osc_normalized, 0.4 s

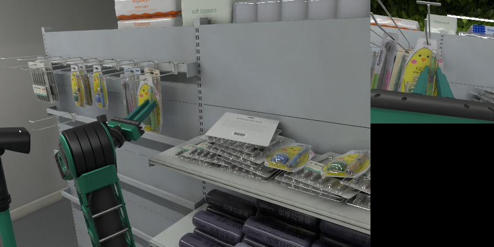R 661 239 177, 91 4 40, 5 -100 -1, 21. Camera -167 -676 464, 71 64 -29, 66 -75 -6

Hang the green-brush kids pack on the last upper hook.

[0.012, 0.000, -0.001, 0.000, 0.000, 0.000, 0.09]
